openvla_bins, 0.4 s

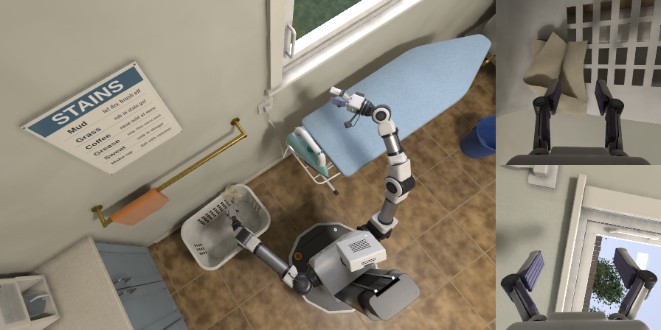R 347 -296 1216, -86 -42 28, -23 -16 -96, 96. L -116 322 2069, -28 -64 72, -93 37 -4, 50. Camera 2252, -8 -31 -95

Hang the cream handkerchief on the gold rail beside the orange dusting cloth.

128 128 128 128 128 128 254 124 131 143 128 127 125 132
